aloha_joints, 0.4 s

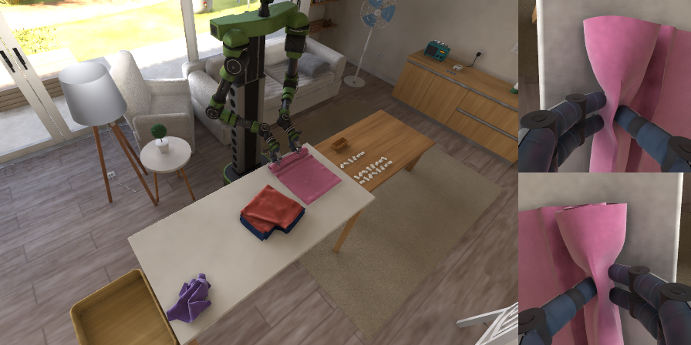R joints -38 -30 110 -68 -40 -101, 382 -131 811, 47 -1 -88, -88 3 -47, 8, tips 0 -14 147, 12 12 148, -12 11 147. L joints -50 -25 106 -68 -49 -97, 380 49 811, 47 0 -88, 88 0 47, 6, tips 0 17 146, 12 -7 148, -12 -7 148. Torso joints 672. Base. Camera 1259 -1083 2140, -49 45 -75, 63 78 5
[-0.866, -0.436, 1.859, -1.183, -0.860, -1.698, 0.05, 0.000, 0.017, 0.146, 0.012, -0.007, 0.148, -0.012, -0.007, 0.148, -0.666, -0.524, 1.916, -1.184, -0.706, -1.763, 0.06, 0.000, -0.014, 0.147, 0.012, 0.012, 0.148, -0.012, 0.011, 0.147, 0.672, 0.000, 0.000, 0.000]

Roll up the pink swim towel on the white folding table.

[-0.710, -0.366, 1.926, -0.727, -0.902, -2.154, 0.00, 0.000, 0.007, 0.144, 0.012, 0.000, 0.145, -0.012, 0.001, 0.145, -0.524, -0.440, 1.981, -0.654, -0.802, -2.306, 0.00, 0.000, -0.004, 0.143, 0.012, 0.004, 0.145, -0.012, 0.005, 0.145, 0.672, 0.000, 0.000, 0.000]
